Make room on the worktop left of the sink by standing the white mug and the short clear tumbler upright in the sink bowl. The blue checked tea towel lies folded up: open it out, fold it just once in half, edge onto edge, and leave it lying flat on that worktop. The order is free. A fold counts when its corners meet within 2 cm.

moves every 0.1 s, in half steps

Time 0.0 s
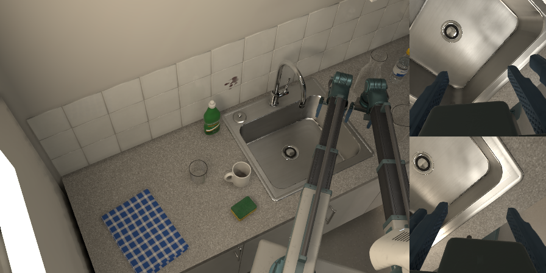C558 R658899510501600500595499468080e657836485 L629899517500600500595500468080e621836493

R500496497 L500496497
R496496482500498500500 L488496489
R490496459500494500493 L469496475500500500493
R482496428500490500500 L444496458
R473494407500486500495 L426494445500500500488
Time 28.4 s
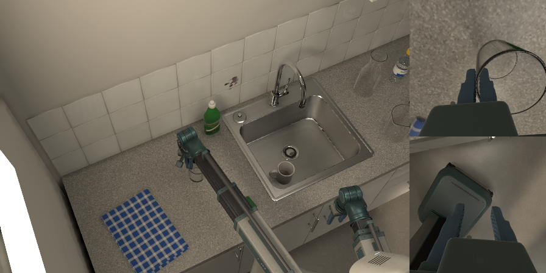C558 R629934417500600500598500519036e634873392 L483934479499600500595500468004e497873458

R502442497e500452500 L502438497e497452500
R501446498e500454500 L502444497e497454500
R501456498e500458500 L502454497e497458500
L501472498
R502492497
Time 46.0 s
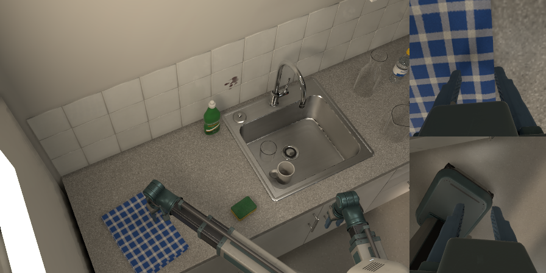C558 R629947417500600500598500519036e634884392 L453947427500600500582500558044e474884412

hold
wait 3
R501498498
hold
R501500498
R501502498 L501500498
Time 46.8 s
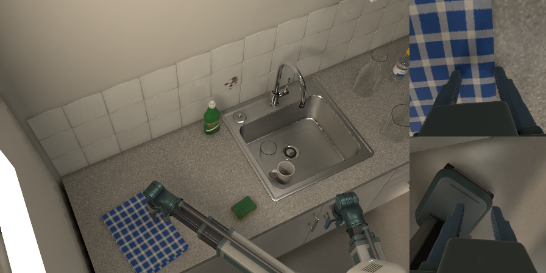C558 R629948417500600500598500519036e634885392 L453948427500600500582500558044e474885412

R501504498 L501504498
R501506498 L501504498
R501506498 L503506500
R501506498 L503506500
R503508500 L503506500
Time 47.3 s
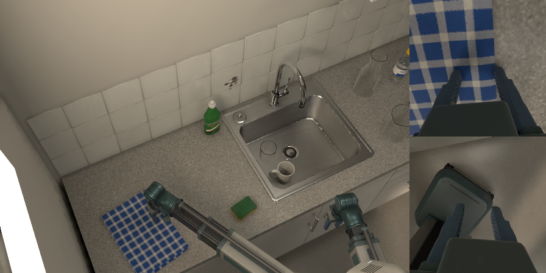C558 R629950417500600500598500519036e634887392 L453950427500600500582500558044e474887412

R504508498 L501506498
R502508497 L501506498
R500496500e500498500 L501496498e500498500
hold
hold
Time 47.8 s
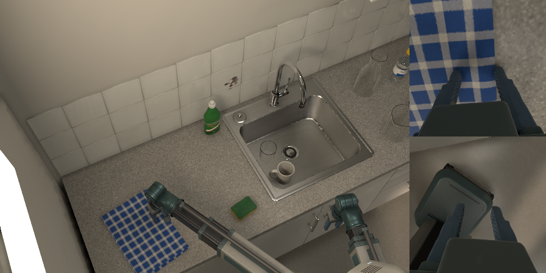C558 R629951417500600500598500519036e634888392 L453951427499600500582501557044e474888412

hold
hold
hold
R501498498 L511498508
L523498519
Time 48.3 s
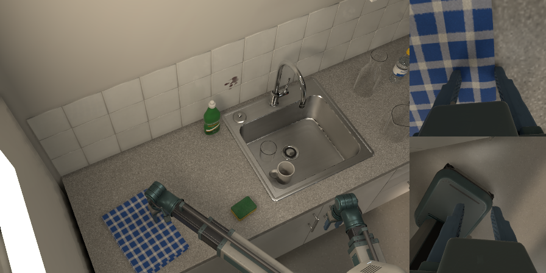C558 R629951417500600500598500519036e634888392 L454951428500600500582500558045e474888413

L536498528
L544498531
L549498535
L550498536
L552498537
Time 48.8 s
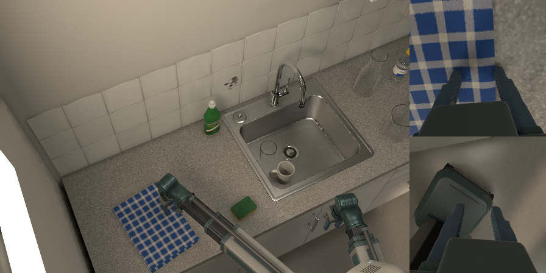C558 R629951417500600500598500519036e634888392 L466951437500600500582500558044e483888419

L553498536
L553498536
L553498536
L549498538
L549498538
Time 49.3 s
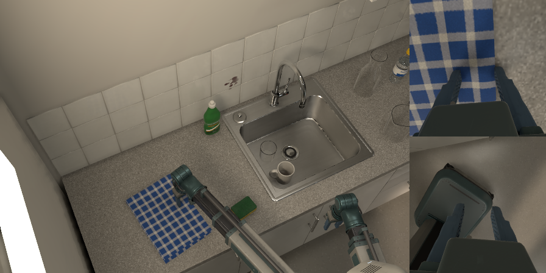C558 R629951417500600500598500519036e634888392 L478951447500600500582500558044e494888427

L550498536
L550498533
L545498530
L537498524
L527498517
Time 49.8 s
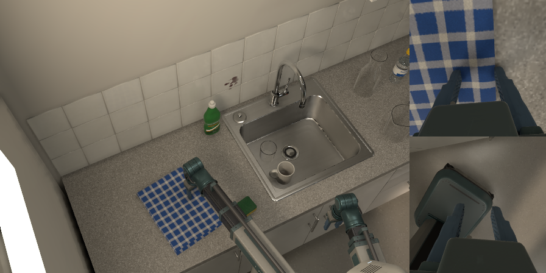C558 R629951417500600500598500519036e634888392 L489951454500600500582500558044e504888433

L519498511
hold
L503498502
hold
hold
L501496498
